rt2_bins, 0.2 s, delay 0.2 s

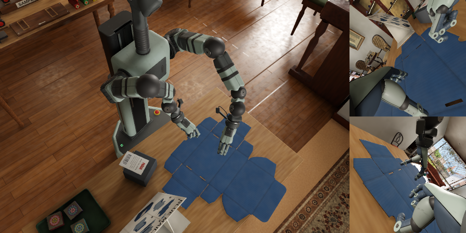R 411 -71 828, 13 2 -99, 99 9 14, 28, tips 13 12 90, 13 67 92, 5 37 63, -8 34 56. L 563 -12 830, 0 0 -100, -33 94 0, 81, tips 13 10 103, 18 -89 104, 3 -89 105, -11 -90 102. Base. Camera 770 -635 2017, -34 42 -84, 76 65 1

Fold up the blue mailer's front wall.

0 128 128 128 128 128 128 167 128 128 128 128 128 128 128 128 128 128 128 128 128 124 118 129 127 123 0 128 128 128 128 128 128 128 128 128 128 128 128 128 128 128
